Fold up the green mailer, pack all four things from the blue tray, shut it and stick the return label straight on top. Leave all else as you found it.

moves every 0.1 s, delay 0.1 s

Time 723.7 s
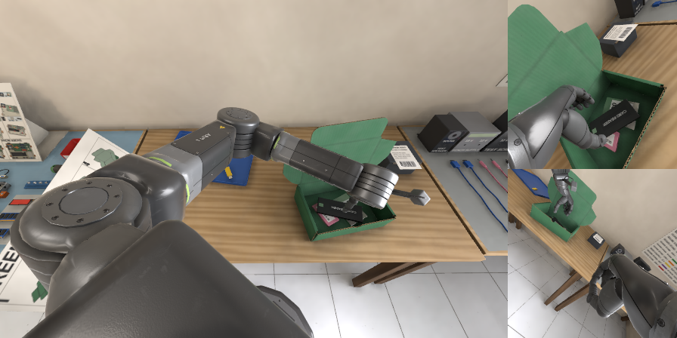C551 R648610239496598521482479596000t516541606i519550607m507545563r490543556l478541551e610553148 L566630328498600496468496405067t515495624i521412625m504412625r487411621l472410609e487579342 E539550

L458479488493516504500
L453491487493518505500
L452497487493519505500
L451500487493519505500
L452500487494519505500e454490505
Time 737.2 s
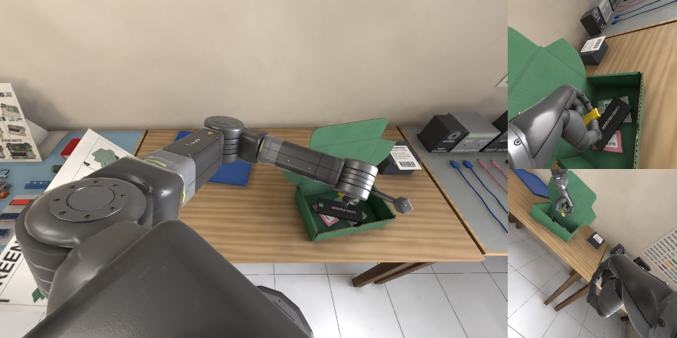C551 R648610239496598521482479596000t516541606i519550607m507545563r490543556l478541551e611553148 L570640329498600499440498420007t518469606i518439608m506455563r490458556l478458551e481588340 E539550

L497536500
L498530499t500498499i501507497r500499499
L498524499
L498518500
L498509501
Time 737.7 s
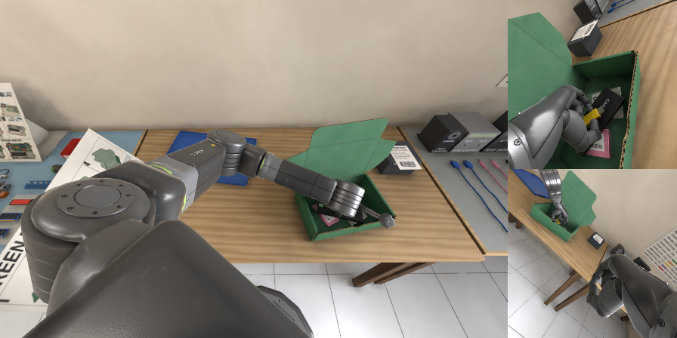C551 R649610239496598521482479596000t516541606i519550607m507545563r490543556l478541551e611553148 L570655329498600499440498420007t518469607i518439608m506455563r490457556l478458551e480595337 E539550

L499502501
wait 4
L498499500
hold
hold
hold
Li501504498
Lt500499500i500501500
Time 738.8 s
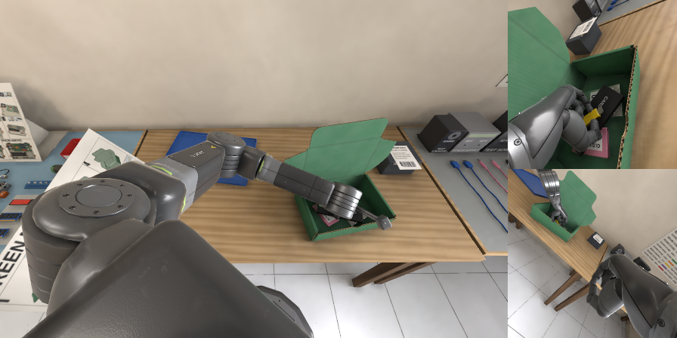C551 R649610239496598521482479596000t516541606i519550607m507545563r490543556l478541551e611553148 L570656329499600499440499420007t518469607i518439608m506455563r490457556l478458551e480595337 E539550

Lt500501500i500499500
Lt500502500i500499500
Lt500503500i500498500
Lt500503500i500498500
Lt499506501i499493499m500501502r500501502l500501501
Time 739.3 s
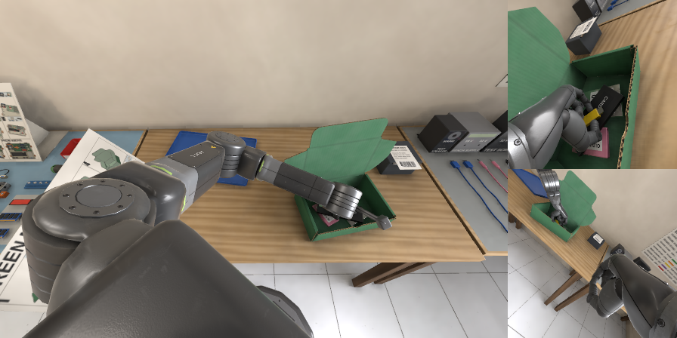C551 R649610239496598521482479596000t516541606i519550607m507545563r490543556l478541551e611553148 L570656329499600499440499420011t518472607i518437609m506455563r490457556l478458551e480595337 E539550

Lt499503499i499494499m500502506r500502504l501502503
Lt499502499m500502507r500502507l501502506
Lm500501507l500500504
L499496500m500500506l500500502
L499487500r500500502l500500502
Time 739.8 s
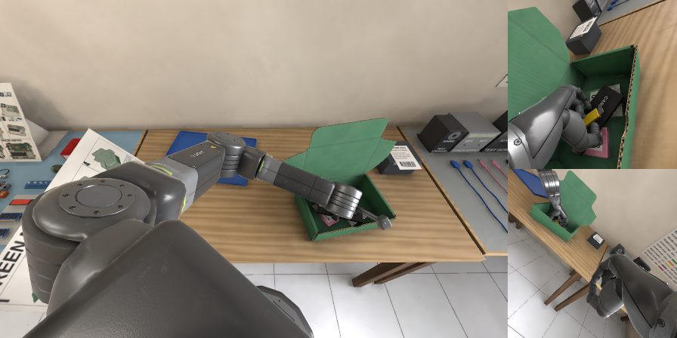C551 R649610239496598521482479596000t516541606i519550607m507545563r490543556l478541551e611553148 L570655329499600499440498420017t517476606i517431608m506457572r490459563l478460556e480595337 E539550

L500474501r500500502e502488506
L500460500r500500502e504481509
L499450499r500500502l500500501e505478510
L497447496499501501500e504477510
L495447493497503503500l501500501e504476510
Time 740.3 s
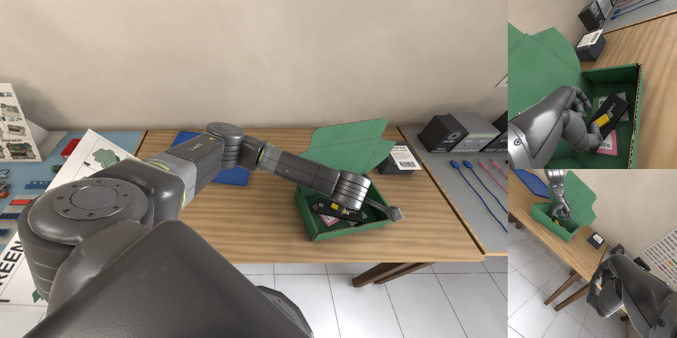C551 R649610239496598521482479596000t516541606i519550607m507545563r490543556l478541551e611553148 L570639329499600499440499420017t517476606i517431608m506457574r490460565l478460558e481587341 E539550

L491449488494506505500e504475509
L486451485492508507500l501501501e501475509
L479452487493510506500
L473453491495512505500
L467455495496514504500
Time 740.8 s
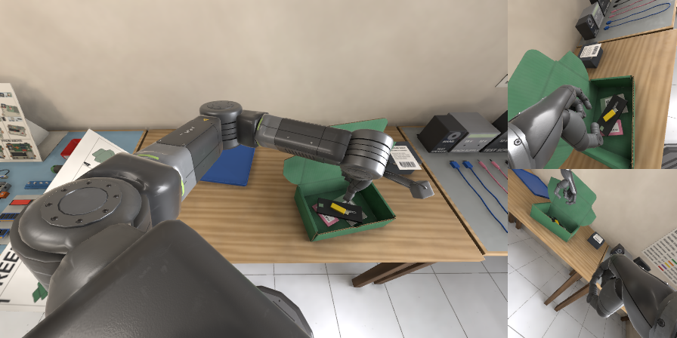C551 R649611239496598521482479596000t516541606i519550607m507545563r490543556l478541551e611553148 L563615322490599491431486429017t517476606i517431608m506457574r490460566l479461560e478575346 E539550

L464455497497515503500
L462456498498515503500
L463457499498515503500
L462458501498515503500
L466461502498513502500
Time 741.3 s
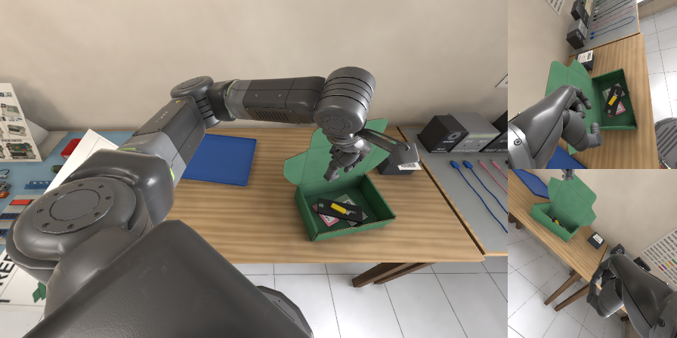C551 R649610239496598521482479596000t516541606i519550607m507545563r490543556l478541551e611553148 L544591321482598491415480451017t517476606i517431608m506457574r490460566l479461560e465564350 E539550

L478475501498508501500
L491490501499503501500
L498499501
hold
hold
